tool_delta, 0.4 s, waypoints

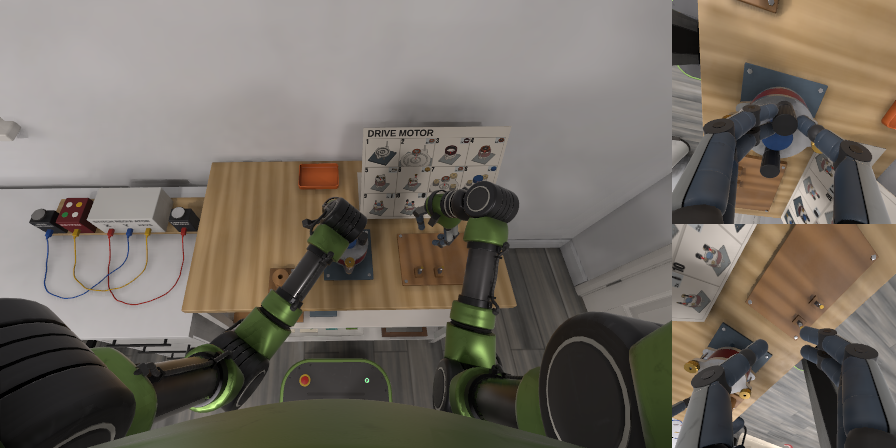R 245 749 372, 0 100 0, 72 0 -70, 35, tips 0 -27 146, 12 26 147, -12 26 147. L -1 808 389, -2 100 1, -19 -1 98, 19, tips 0 21 145, 12 -15 146, -12 -15 146. Base. Head 0 62. Camera 1803, 0 88 47, 100 0 0

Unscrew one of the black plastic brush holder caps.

R500500500500500499501t500500500i500500500m500500500 L499500500500500434485t500495499i500504499m500505498 B500500500
